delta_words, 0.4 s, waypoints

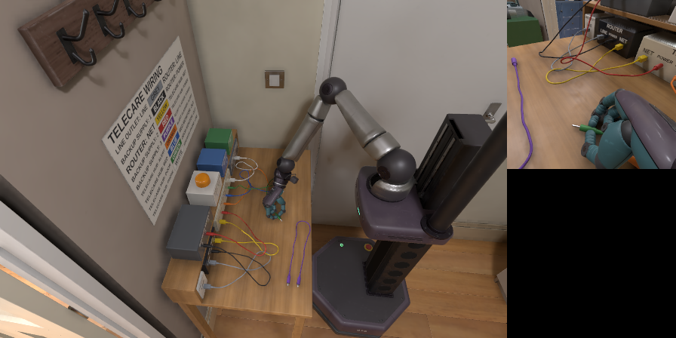R 39 1047 677, 24 86 -46, -88 0 -47, 0, tips 18 35 106, 20 54 108, 6 44 66, -10 41 58, -21 40 53. Base. Camera 1845, -5 73 68, 100 6 0

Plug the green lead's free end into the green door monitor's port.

R left 12 up 42 away 37 cw 14 open 1t501506497i501494496m500501498r500501498l500501498 B500500500
